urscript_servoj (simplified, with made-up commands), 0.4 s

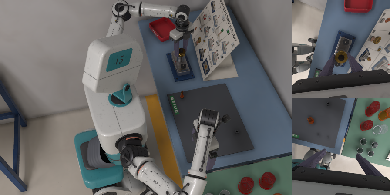R joints 137 66 -98 116 124 -112 56, 320 -300 173, 0 0 -100, 0 -100 0, 128. L joints 133 49 -122 90 -63 93 145, 474 312 109, 0 0 -100, 93 37 0, 50. Torso joints 206. Base. Camera -43 -844 1425, 15 57 -81, 95 -32 -4
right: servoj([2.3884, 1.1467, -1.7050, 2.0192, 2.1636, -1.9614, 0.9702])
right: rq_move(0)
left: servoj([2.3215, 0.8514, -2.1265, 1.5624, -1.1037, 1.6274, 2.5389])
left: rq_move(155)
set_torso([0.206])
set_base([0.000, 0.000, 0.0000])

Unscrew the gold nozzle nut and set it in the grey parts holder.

right: servoj([2.3884, 1.1477, -1.7051, 2.0209, 2.1636, -1.9610, 0.9707])
left: servoj([2.3481, 0.8396, -2.1602, 1.5580, -1.0828, 1.6169, 2.6512])
left: rq_move(175)
set_base([0.000, 0.000, -0.0002])
